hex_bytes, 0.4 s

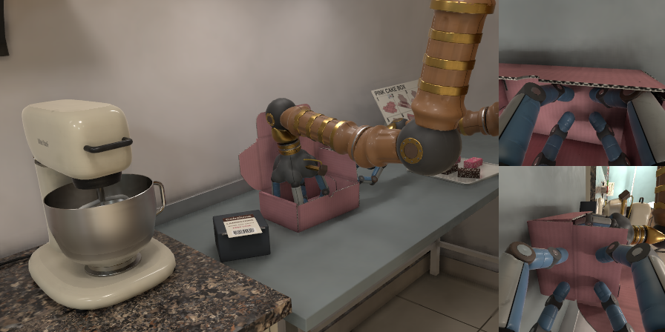R 250 394 1272, -78 23 -58, -55 -69 47, 64, tips 0 -42 179, 42 0 178, 0 42 178, -42 0 179. L 113 466 1152, 17 98 11, -13 13 -98, 40, tips 0 30 178, 30 0 179, 0 -30 179, -30 0 178. Base. Camera 1351, -2 27 96, 100 8 0

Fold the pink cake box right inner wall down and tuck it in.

7F77FA8AA9A8659808AB08008008008008008008008008008008008008018017FB800800800C21800800800800800800800800800800800800800800800
